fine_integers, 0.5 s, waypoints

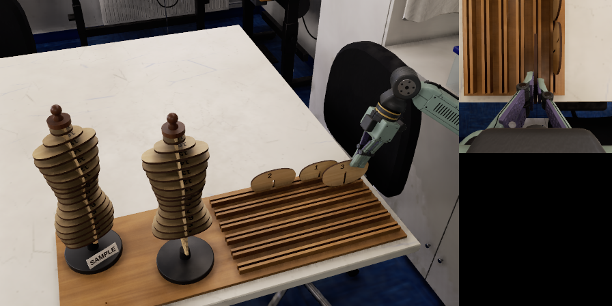R 594 394 104, -19 32 -93, 85 52 0, 4. Base. Camera -487 493 950, 76 18 -62, 23 -97 0
59430,39351,10405,-13693,-24346,-2692,415,0,0,0

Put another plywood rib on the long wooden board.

59990,39677,9077,-13727,-24367,-2697,0,6,-1,-1
